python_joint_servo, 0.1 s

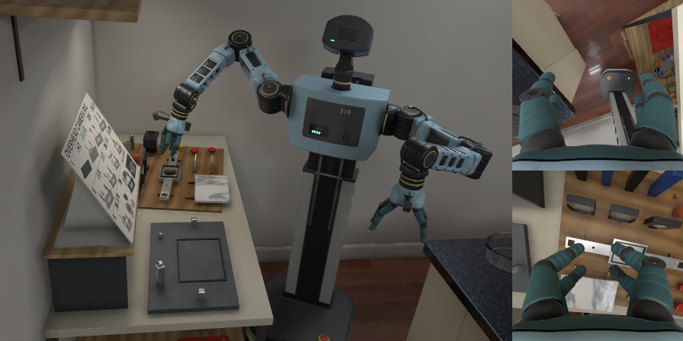R joints 55 144 -84 129 -92 48 -41, 190 -580 185, 16 -25 -95, -84 -54 0, 35, tips 19 -26 131, 19 26 131, -19 25 131, -19 -26 131. L joints 87 49 -71 88 -92 107 -51, 517 265 284, 0 0 -100, 0 -100 0, 112, tips 19 66 131, 19 -66 131, -19 -66 131, -19 66 131. Torso joints 731. Base. Camera 1672 181 978, -86 -24 -46, -31 95 9
right.servo_j([0.966, 2.513, -1.474, 2.253, -1.604, 0.844, -0.712])
right.gripper.move(0.035)
right.move_thumb(0.019, -0.026, 0.131)
right.move_index(0.019, 0.026, 0.131)
right.move_middle(-0.019, 0.025, 0.131)
right.move_ring(-0.019, -0.026, 0.131)
left.servo_j([1.520, 0.854, -1.236, 1.539, -1.614, 1.866, -0.898])
left.gripper.move(0.112)
left.move_thumb(0.019, 0.066, 0.131)
left.move_index(0.019, -0.066, 0.131)
left.move_middle(-0.019, -0.066, 0.131)
left.move_ring(-0.019, 0.066, 0.131)
torso.move(0.731)
base.move(0.000, 0.000, 0.000)

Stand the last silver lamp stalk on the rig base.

right.servo_j([1.010, 2.558, -1.551, 2.124, -1.512, 0.842, -0.894])
right.move_middle(-0.019, 0.026, 0.131)
left.servo_j([1.521, 0.854, -1.236, 1.538, -1.614, 1.867, -0.898])
